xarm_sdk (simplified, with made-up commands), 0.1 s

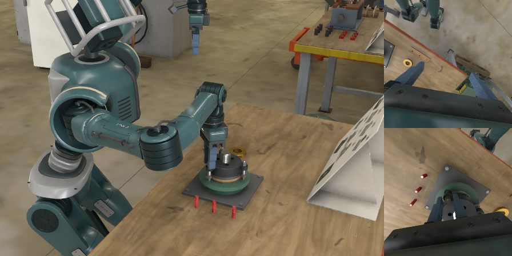R 385 -159 103, 0 0 -100, -33 94 0, 24. L 325 328 295, 0 0 -100, 0 100 0, 110. Base. Camera 371 -1418 822, -3 90 -44, 100 4 2
right.set_servo_cartesian([385.1, -158.5, 103.2, 179.8, 0.1, -160.6])
right.set_gripper_position(188)
left.set_servo_cartesian([325.3, 328.3, 294.8, -180.0, 0.0, -179.9])
left.set_gripper_position(850)
base.move(0.0, 0.0, 0.0)

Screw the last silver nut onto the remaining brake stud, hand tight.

right.set_servo_cartesian([385.0, -158.8, 103.0, 179.8, 0.1, -158.1])
left.set_servo_cartesian([325.5, 328.1, 294.5, -180.0, 0.0, -179.9])
